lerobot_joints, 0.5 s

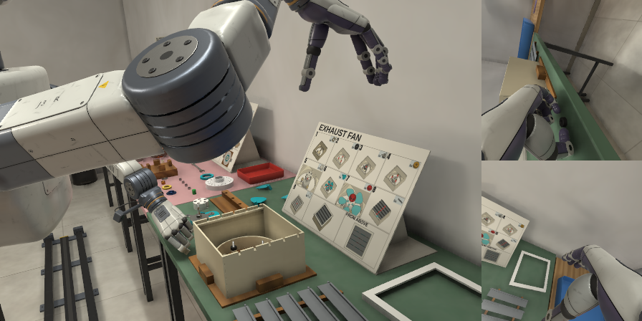R joints 101 29 -66 86 -114 99 -129, 622 -123 1260, 0 0 -100, 100 0 0, 96, tips 15 -12 123, 21 106 124, 4 106 125, -13 107 122, -28 104 102. L joints -23 77 -29 126 35 -12 -34, 342 263 800, 52 6 -85, -15 99 -2, 15, tips 17 -27 106, 17 -70 108, 6 -44 74, -10 -40 65, -22 -39 59. Torso joints 728. Base. Camera 353 -762 1346, 14 95 -29, 98 -17 -8
{"right_j1.pos": 100.7, "right_j2.pos": 28.7, "right_j3.pos": -65.6, "right_j4.pos": 86.2, "right_j5.pos": -113.8, "right_j6.pos": 98.6, "right_j7.pos": -129.3, "right_grip.pos": 100, "right_thumb_x.pos": 15.0, "right_thumb_y.pos": -12.0, "right_thumb_z.pos": 123.1, "right_index_x.pos": 21.1, "right_index_y.pos": 105.6, "right_index_z.pos": 124.2, "right_middle_x.pos": 4.0, "right_middle_y.pos": 106.2, "right_middle_z.pos": 125.3, "right_ring_x.pos": -12.5, "right_ring_y.pos": 106.7, "right_ring_z.pos": 121.6, "right_little_x.pos": -28.1, "right_little_y.pos": 104.4, "right_little_z.pos": 102.2, "left_j1.pos": -22.7, "left_j2.pos": 77.2, "left_j3.pos": -28.7, "left_j4.pos": 126.2, "left_j5.pos": 34.9, "left_j6.pos": -11.9, "left_j7.pos": -33.6, "left_grip.pos": 16, "left_thumb_x.pos": 16.6, "left_thumb_y.pos": -26.6, "left_thumb_z.pos": 106.4, "left_index_x.pos": 16.9, "left_index_y.pos": -69.6, "left_index_z.pos": 107.9, "left_middle_x.pos": 6.4, "left_middle_y.pos": -43.5, "left_middle_z.pos": 73.7, "left_ring_x.pos": -9.9, "left_ring_y.pos": -40.3, "left_ring_z.pos": 64.9, "left_little_x.pos": -21.6, "left_little_y.pos": -39.2, "left_little_z.pos": 58.7, "t1.pos": 728.4, "forward.pos": 0.0, "left.pos": 0.0, "turn_left.pos": 0.0}

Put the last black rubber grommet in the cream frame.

{"right_j1.pos": 100.7, "right_j2.pos": 28.7, "right_j3.pos": -65.7, "right_j4.pos": 86.2, "right_j5.pos": -113.9, "right_j6.pos": 98.6, "right_j7.pos": -129.2, "right_grip.pos": 100, "right_thumb_x.pos": 14.9, "right_thumb_y.pos": -11.9, "right_thumb_z.pos": 123.1, "right_index_x.pos": 21.1, "right_index_y.pos": 105.6, "right_index_z.pos": 124.3, "right_middle_x.pos": 3.9, "right_middle_y.pos": 106.2, "right_middle_z.pos": 125.3, "right_ring_x.pos": -12.6, "right_ring_y.pos": 106.7, "right_ring_z.pos": 121.6, "right_little_x.pos": -28.2, "right_little_y.pos": 104.3, "right_little_z.pos": 102.2, "left_j1.pos": 1.8, "left_j2.pos": 83.7, "left_j3.pos": -46.8, "left_j4.pos": 125.8, "left_j5.pos": 84.4, "left_j6.pos": -19.8, "left_j7.pos": -71.9, "left_grip.pos": 14, "left_thumb_x.pos": 17.2, "left_thumb_y.pos": -26.7, "left_thumb_z.pos": 106.6, "left_index_x.pos": 17.5, "left_index_y.pos": -67.7, "left_index_z.pos": 108.4, "left_middle_x.pos": 6.4, "left_middle_y.pos": -43.6, "left_middle_z.pos": 74.0, "left_ring_x.pos": -9.8, "left_ring_y.pos": -40.3, "left_ring_z.pos": 64.5, "left_little_x.pos": -20.9, "left_little_y.pos": -39.2, "left_little_z.pos": 58.4, "t1.pos": 728.6, "forward.pos": 0.0, "left.pos": 0.1, "turn_left.pos": 0.0}
